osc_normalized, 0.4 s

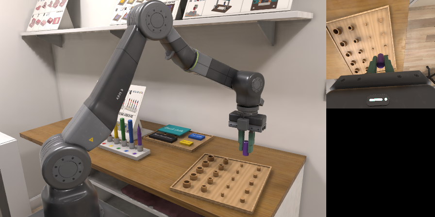R 555 -294 143, 0 0 -100, 1 -100 0, 20. Base. Camera -268 -615 529, 74 61 -27, 63 -78 -4

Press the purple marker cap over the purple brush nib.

[-0.028, 0.407, 0.295, 0.000, 0.000, 0.000, 1.00, 0.000, 0.000, 0.000]
